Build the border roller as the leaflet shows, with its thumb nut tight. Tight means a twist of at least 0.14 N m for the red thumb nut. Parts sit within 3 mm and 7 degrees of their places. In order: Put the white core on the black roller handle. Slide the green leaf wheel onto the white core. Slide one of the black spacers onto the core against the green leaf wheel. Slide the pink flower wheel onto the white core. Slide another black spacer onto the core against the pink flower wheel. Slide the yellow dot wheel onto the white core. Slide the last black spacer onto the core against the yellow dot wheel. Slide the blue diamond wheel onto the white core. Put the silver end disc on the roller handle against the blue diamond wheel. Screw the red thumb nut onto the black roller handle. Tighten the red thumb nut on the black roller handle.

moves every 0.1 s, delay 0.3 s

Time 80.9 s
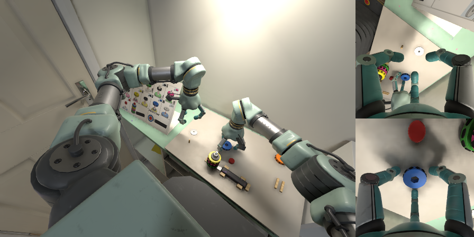C547 R561645343500600500409500542068t500458647i536521647m464521647e581579275 L512617361500600500459500591049t500533634i528484633m472484634e442565358

Rt500505500i495497500m505497500
Rt500505500i495497500m505497500
Rt500505500i495497500m505497500
Rt500501499i498499499m502499499
Rt500506498i492496497m508495497
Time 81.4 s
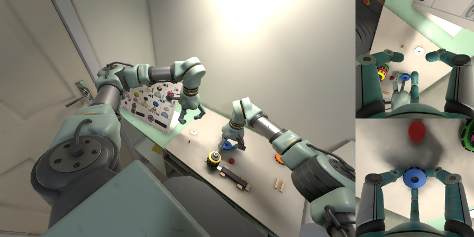C547 R561645343500600500409500542050t500466647i529516647m471516647e581579275 L512617361500600500459500591049t500533634i528484633m472484634e442565358

Rt500511496i486492494m514492494
Rt500514496i483490493m517490493
hold
Rt500513496
hold
hold
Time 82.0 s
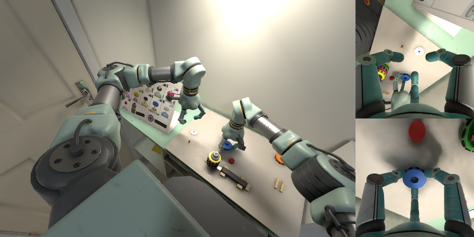C547 R561645343500600500409500542046t500469646i527515646m473515646e581579275 L512617361500600500459500591049t500533634i528484633m472484634e442565358

R499483496500498500500 L506506500500493500500
R496467493500496500500 L512514502500486500500
R490451487500493500500 L517519503500481500500
R484444480500491500500 L518521503500479500500
R476444471500489500500 L517521503501478500500
R471447465500488500500 L515522502501478500500
R465453459500488500500 L512523502501477500500
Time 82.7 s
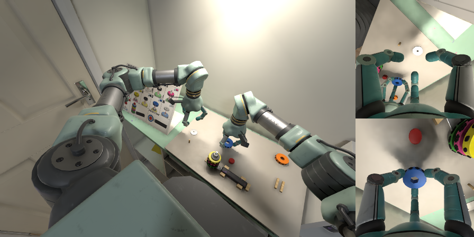C547 R558633340500600500407500536046t500469646i527515646m473515646e585572274 L516623362500600499443500582049t500533634i528484633m472484634e446569358

R463460457499489500500 L511524501500478500500
R464471458499490500500 L508525501500481500500
R469483464499492500500e500499500 L506525500500486500500
R478496474499494501500e499507500 L503521500501491500500
R487505485e498511500 L501515499
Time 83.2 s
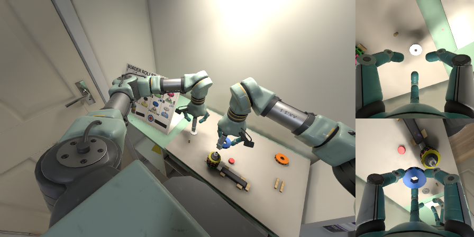C547 R545615325501600501402501521046t500469646i527515646m473515646e591562273 L522632364500600499421500561049t500533634i528484633m472484634e452576358

R494509493e500509499
R498510497
R500507498 L500500498
hold
hold
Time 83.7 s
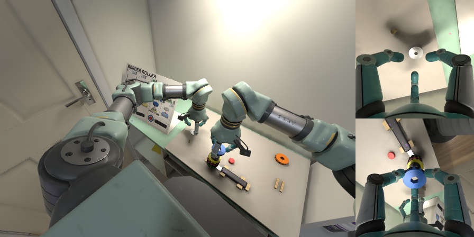C547 R539616319500600500401500516046t500469646i527515646m473515646e591564272 L522639364500600500416500555049t500533634i528484633m472484634e452580357

hold
hold
R499507499 L498508500
R499515499 L497517501
R499518499 L497524501
R499515499 L499525500500500499500
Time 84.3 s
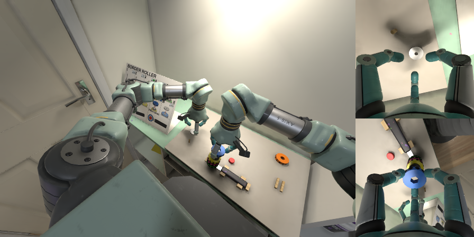C547 R539617319500600500401500516046t500469646i527515646m473515646e591565272 L522639364500600500417500555049t500533634i528484633m472484634e452580357

R500511499 L499521499
R500509499 L500516499
R500506498
R500503498 L500503499500500500500
Li501500501m499500501
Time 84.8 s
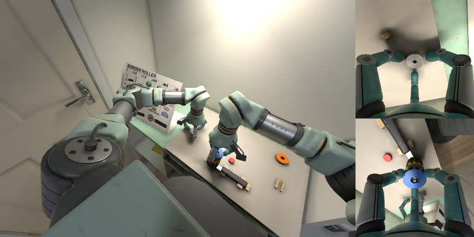C547 R539624319500600500401500516046t500469646i527515646m473515646e591569272 L522648365500600500417500555049t500533634i528484633m472484634e452585355

hold
Lm499499501
Lm498499501
Lt500501501
R500499499t500512496i484492494m516491494 Lt500496500i496502500m503502500
R500503499t500511496i486493495m514492495 Lt500495499
R500506499m513493495 Li496502499m504502499
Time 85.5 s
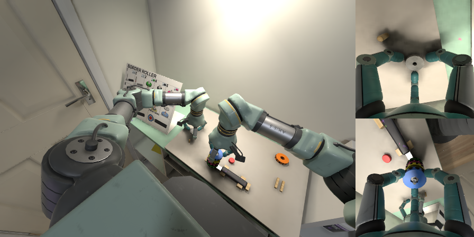C547 R539625320500600500401500516046t500469646i527515646m473515646e591570272 L522649365501600500417501555049t500533633i528484633m472484633e452585356

R500506498t500510497i487493496m513493496 L499501498i495503500m505503500
Rt500509497i488493496m512493496 Lt500495500
Lt500494500i496502500m504502500
Lt500499500i499500500m501500500
Ri488494496m512494496 Lt500499499i496502498m504502498
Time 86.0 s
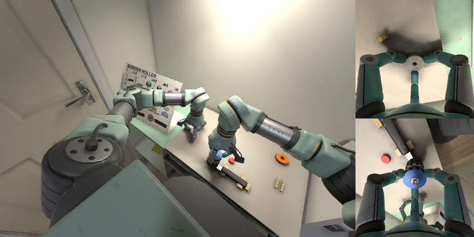C547 R539627319500600500401500516046t500469646i527516646m473516646e591571272 L522649365501600500417501555037t500527633i523487633m477487633e452585355

Lt500497497i493504496m507504496
Rt500508497i489494496m511494496 Lt500495498i492505496m508505496
Lt500496498
Rt500504499i494497498m506497498 Li494504497
R500499499t500500501i499500500m501500500
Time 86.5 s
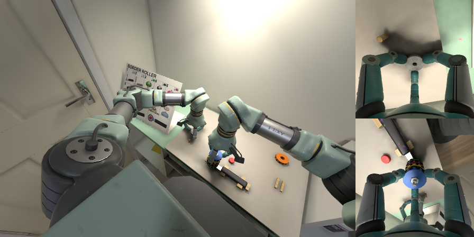C547 R539627319500600500401500516047t500469646i527516646m473516646e591571272 L522649365501600500417501555034t500525632i521487632m478487632e452585355

R501491497501498500500t500499500i501501500m499501500 L499498499
R502477494501495500500t500498500i502501500m498501500 L499494499
R506466484500489500500t500496500i503502500m497502500 L500485495
R512463470500484500500t500492500i507504500m493504500 L503472489500501500500
R518469456500479500500 L508461479500502500500
R522478448500477500500 L513453468
R523487444500476500500 L517450458500503500500
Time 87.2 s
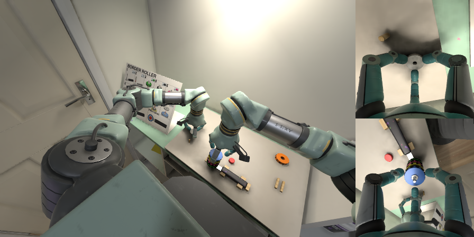C547 R540620317500600500400500509054t500465646i530518646m470518647e593567271 L522647364500600500417500555034t500526632i522488632m479488632e452585355

R523494444499476499500m499500500 L518451451500503500500
R522498444499476499500 L519453448500504500500
R522501444499475500500 L519455445500504501500
R523504443499476500500e532502460 L519457444500504501500
R524506442500477500500e530505457 L521460442
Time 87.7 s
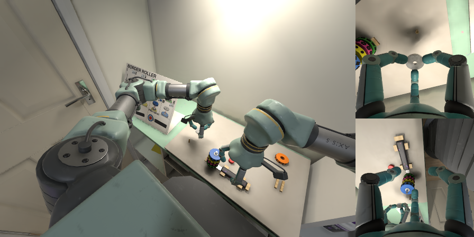C547 R549613297500600501403500477066t500459646i535521647m464521647e606561261 L527629351501600500419501558034t500526632i522488632m479488632e456578358

R522507447500480500500e526505459 L521465444500503500500
R517506457500484500500e520502466 L520471447
R511504471499489500500 L516482457499502500500e539489495
R505502484 L510494471499502500500e524493497
R502500493 L505504485e513498497
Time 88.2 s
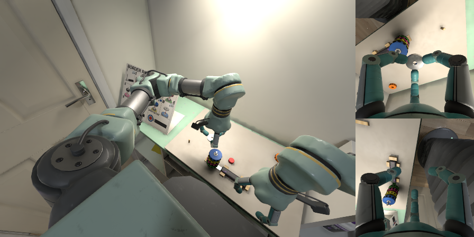C547 R558616275500600501415501448066t500459646i535521647m464521647e619561245 L535614329500600500421500562034t500526632i522488632m479488632e473572360

L501509494e504505498
L500509497e500506499
L499506498
hold
hold
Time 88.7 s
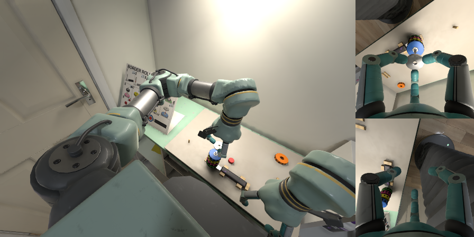C547 R560617270500600500419500442066t500459646i535521647m464521647e622561239 L539613320500600500423500563034t500526632i522488632m479488632e483570358

hold
hold
hold
R499499500 L499499500
R498499500
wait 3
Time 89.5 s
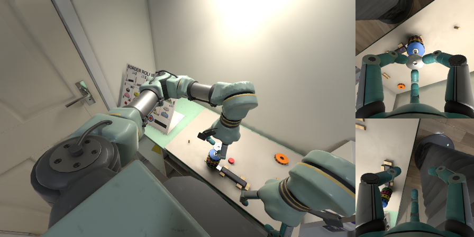C547 R560617270500600500419500442066t500459646i535521647m464521647e622561239 L539614320500600499423501563034t500526632i522488632m479488632e483571358

hold
L499510500
L499521500501500500500
L499523500
L499516500
L500507500
